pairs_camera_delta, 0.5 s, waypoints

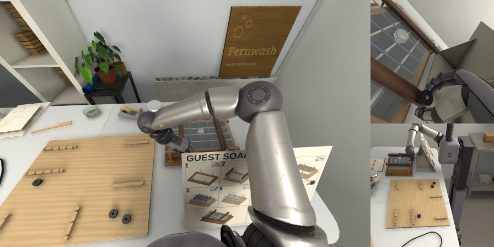R -14 117 511, 1 66 75, 98 14 -13, 37, tips 13 14 104, 20 63 106, 6 64 105, -9 33 55. Base. Head -6 49. Camera 564, 0 -66 -75

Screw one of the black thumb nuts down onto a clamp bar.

position x=+0 y=+0 z=+0 rotation rx=+0.0 ry=-11.1 rz=-12.4 grip=+1 thumb thumb_x=+0 thumb_y=+0 thumb_z=+0 index index_x=+0 index_y=+0 index_z=+0 middle middle_x=+0 middle_y=+1 middle_z=+0 ring ring_x=+0 ring_y=+0 ring_z=+0 | base forward=+1 left=-1 turn_left=+0.0
